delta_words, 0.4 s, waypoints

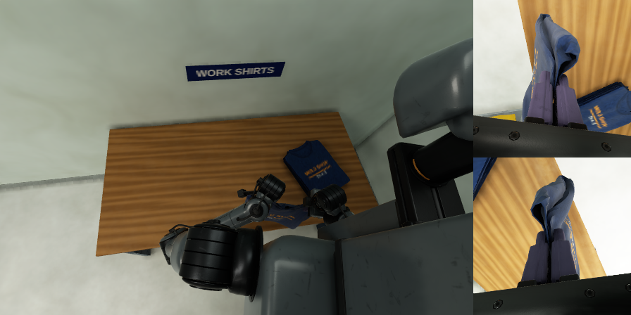R 352 864 214, 1 100 9, -15 9 -98, 7. L 165 864 241, 1 100 8, 14 -9 99, 8. Base. Camera 1271, 7 89 44, 100 -8 0

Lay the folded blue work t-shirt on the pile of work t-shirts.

R away 1 tipaway 0 open 1 L away 1 tipaway 0 open 1 B519371574
